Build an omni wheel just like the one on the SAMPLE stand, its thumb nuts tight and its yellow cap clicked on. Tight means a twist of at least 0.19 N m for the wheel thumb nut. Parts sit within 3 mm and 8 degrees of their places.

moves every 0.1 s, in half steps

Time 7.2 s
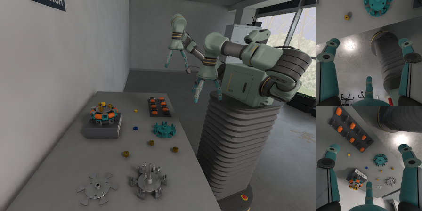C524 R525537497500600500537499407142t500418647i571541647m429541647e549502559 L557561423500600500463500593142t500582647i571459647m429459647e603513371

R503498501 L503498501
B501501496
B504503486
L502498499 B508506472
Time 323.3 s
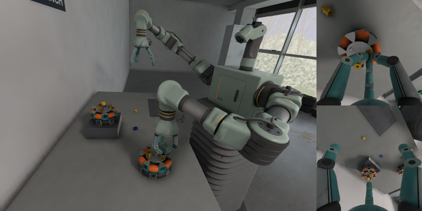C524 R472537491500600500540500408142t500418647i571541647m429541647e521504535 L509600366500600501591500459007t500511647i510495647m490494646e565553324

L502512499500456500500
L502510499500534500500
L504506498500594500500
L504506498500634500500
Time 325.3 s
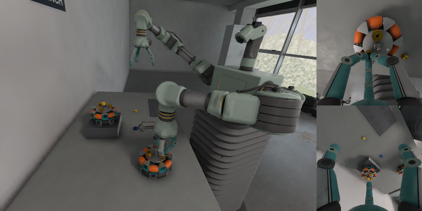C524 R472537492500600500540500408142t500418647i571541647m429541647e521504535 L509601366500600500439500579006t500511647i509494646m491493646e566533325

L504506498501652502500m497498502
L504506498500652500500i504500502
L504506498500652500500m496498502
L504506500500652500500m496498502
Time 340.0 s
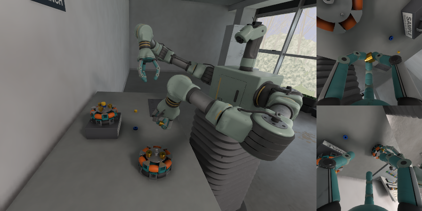C524 R488549439518590459536455418060t500455647i530517647m470517647e504524522 L507588399481588543404474511015t500516647i513492645m487492646e566548323

R549534355464500484500t500512500i495497500m505497500 L495442480505568548500
R547534361464500484500t500512500i497498500m503498500 L495440480504568551500i490511493m510512492
R544530369466500485500t500503499i495497498m505497498 L495438480502570555500
R536524394473500489500t500511496i484491493m516491493 L495436480501568559500
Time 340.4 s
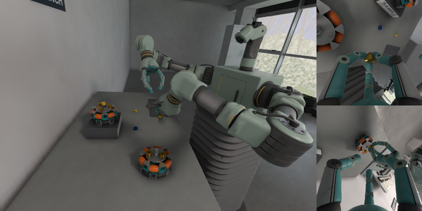C524 R496555415526578442531437429042t500468647i524514647m476514647e498536511 L506578396476580555428448545015t500516647i514492645m487492645e571548318

R529516422479500492500t500503500i499499500m501499500 L495438480501564559500
R517510457487500495500t500510498i491495497m509495497 L497450484500552551500
Rt500498502i508505503m492505503 L498460490501540539500m509512493
Rt500499501 L498476496500524524500
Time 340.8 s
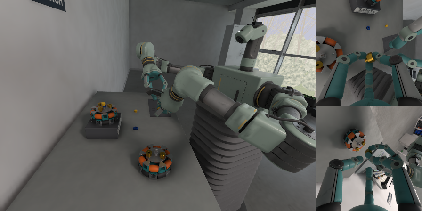C524 R499557404529571435528429435025t500475645i516509644m484509644e496541506 L505569393472572564466430563015t500516647i514493645m487492645e575548315

R503498501
hold
hold
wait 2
Lt500485493i491510494m508512494
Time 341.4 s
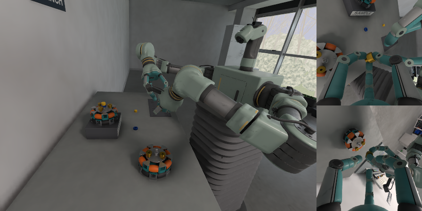C524 R499558404529571435528429435038t500472646i523514646m477514646e496542506 L504568393472570565472429564015t500516647i514493645m487493645e575549315

L504498503
hold
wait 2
R503498501
R504502500498500501500
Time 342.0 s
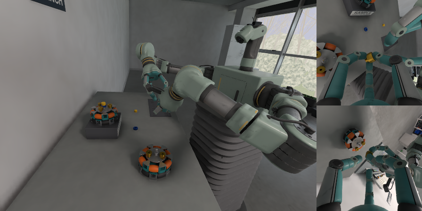C524 R499558404529571435528429435038t500472646i523514646m477514646e496542506 L504568393472570565472429564015t500517647i514493645m487493646e575549315

R505506497496502502500
R506508495
R507508492496504502500
R507508492496504502500 Lt500484492i492510495m507512494
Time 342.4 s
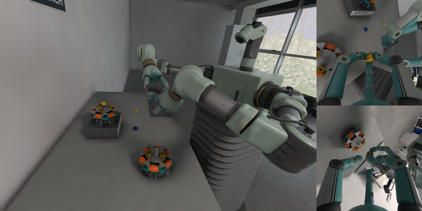C524 R499559404528570434528428436038t500472646i523514646m477514646e496543507 L504568393472570565472429564015t500517647i514493645m487493646e575549315

R509508491495504503500
R507508492
R507508492496502502500
R507508492
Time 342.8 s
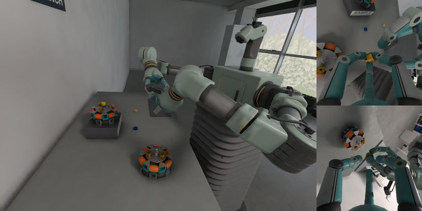C524 R500561402525568432528427437038t500472646i523514646m477514646e496545507 L504568393472570565472429564015t500517647i514493646m487493646e575549315

R507508492
R506508490
R506508490
R506506490
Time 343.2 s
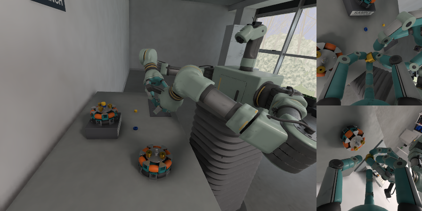C524 R501563400525568431527427438038t500472646i523514646m477514646e496546506 L504568393472570565472429564015t500517647i514493646m487493646e575549315

R506506490 Li493511494
R506506490
R506508490
R507508492
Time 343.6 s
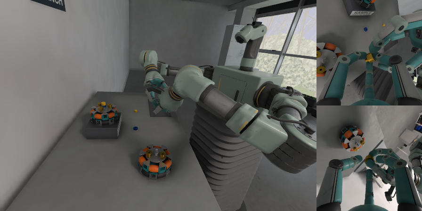C524 R502564398525568431527427438038t500472646i523514646m477514646e495547505 L504568393472570565472429564015t500517647i514493645m487493646e575549315

R506508493
R506506493
R506506493
R506504493
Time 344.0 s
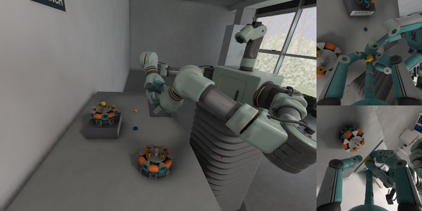C524 R502566397525568431527427438038t500472646i523514646m477514646e495548504 L504568393472570565472429564015t500517647i514493645m487493646e575549315

R506504493
hold
hold
hold
